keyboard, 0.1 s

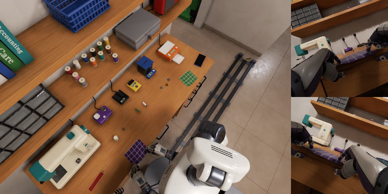R 49 1325 197, -79 60 14, -51 -76 40, 18, tips 15 24 124, 15 71 126, 6 43 74, -10 40 66, -21 39 60. L -37 1326 93, -31 60 74, 51 76 -40, 19, tips 15 -24 125, 15 -71 126, 6 -43 74, -10 -40 66, -21 -39 60. Base. Camera 2098, 2 90 44, 100 -2 0

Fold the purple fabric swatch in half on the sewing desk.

R> i1 j1 x1 L> i1 j1 x2
